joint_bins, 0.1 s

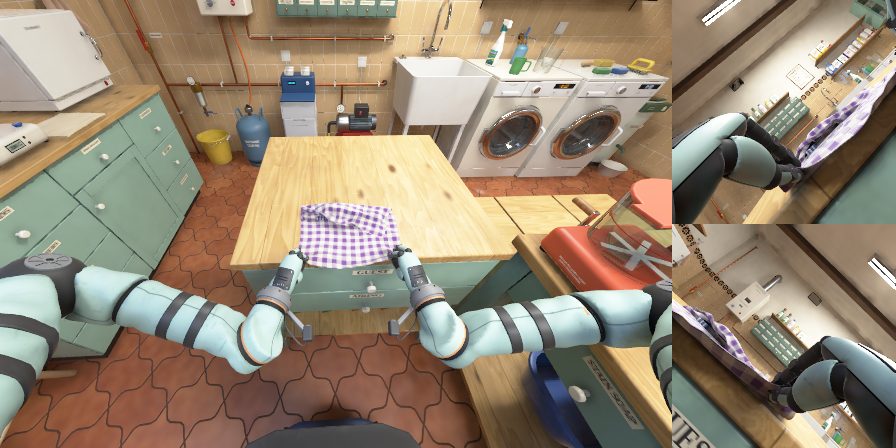R joints 62 65 -92 131 -15 -96 141, 499 -162 840, 77 13 -62, 61 10 79, 0, tips 12 35 104, 18 41 105, 4 41 106. L joints 78 47 -102 126 0 -106 145, 498 50 842, 73 -21 -64, -62 19 -77, 0, tips 12 -31 106, 18 -40 105, 3 -38 105. Torso joints 171. Base. Head -3 34. Camera 196 -5 1285, 68 -4 -73, -5 -100 1

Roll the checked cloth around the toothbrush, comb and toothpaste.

132 130 131 131 138 131 124 0 128 128 128 128 128 128 128 128 128 130 129 134 130 139 129 124 0 128 128 128 128 128 128 128 128 128 128 128 128 128 128 128
